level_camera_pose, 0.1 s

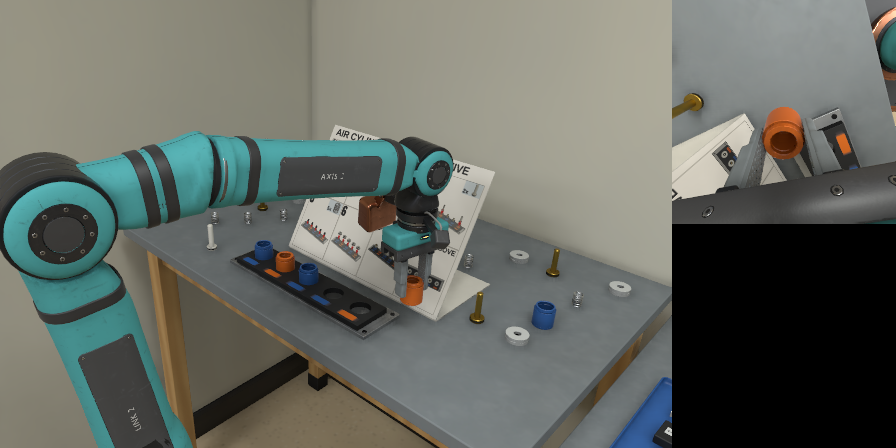R 142 562 919, 1 100 0, -84 0 -54, 39. Base. Camera 664, 1 43 90, 100 -1 0
R535641480501600500416500446039 B500500500

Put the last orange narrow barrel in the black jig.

R523644487500600500411500455030
